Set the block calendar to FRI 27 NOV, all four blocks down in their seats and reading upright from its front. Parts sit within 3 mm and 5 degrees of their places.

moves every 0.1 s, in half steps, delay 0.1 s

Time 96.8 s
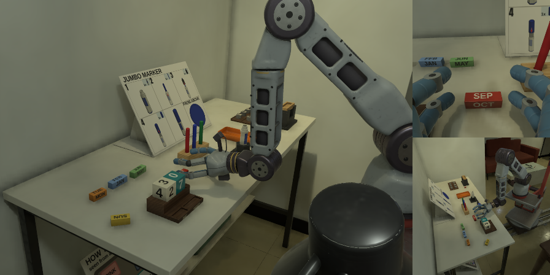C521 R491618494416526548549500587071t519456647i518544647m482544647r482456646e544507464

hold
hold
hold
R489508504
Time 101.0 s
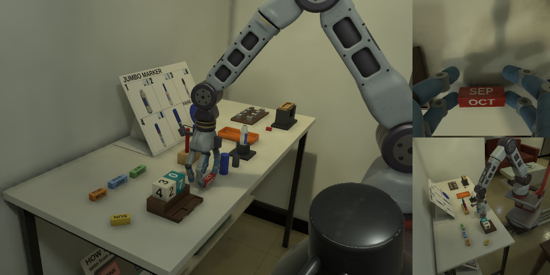C521 R503626489503600498549500587051t519466646i518534646m482537647r482464647e561492471

R493522503m500484497
Rr500516498
R500506500m500483497
hold
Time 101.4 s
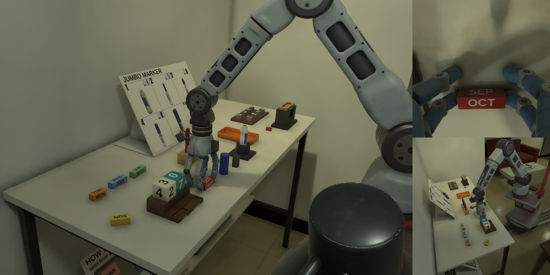C521 R503629490504600497549500587051t519466646i518534646m482536646r482464647e559494472

R500502500r500516497
Rm500484497r500516497
hold
hold
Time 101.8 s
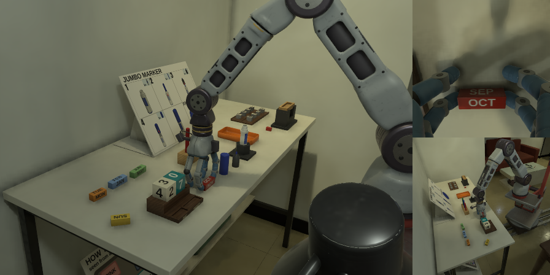C521 R503629490504600497549500587051t519466646i518534646m482534646r482466647e559494472

hold
hold
hold
Rr500516497
hold
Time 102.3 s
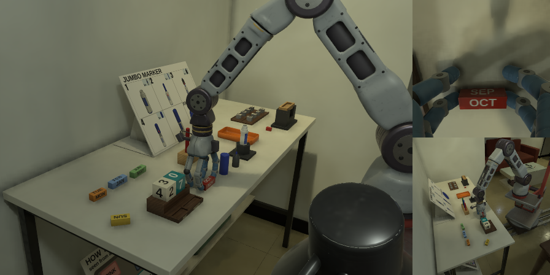C521 R503629490504600497549500587051t519466646i518534646m482535646r482465647e559494472

hold
hold
hold
hold
Rm500484497r500517497
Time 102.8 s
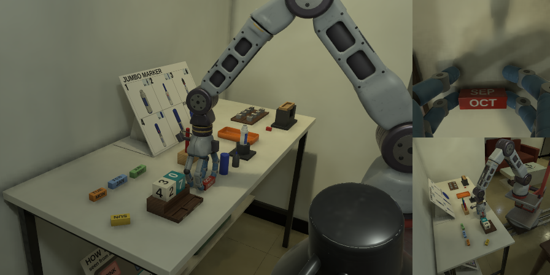C521 R503629490504600497549500587051t519466646i518534646m482535646r482465647e559494472

hold
hold
Rm500483497
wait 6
Rr500518497
Rm500482497
hold
hold
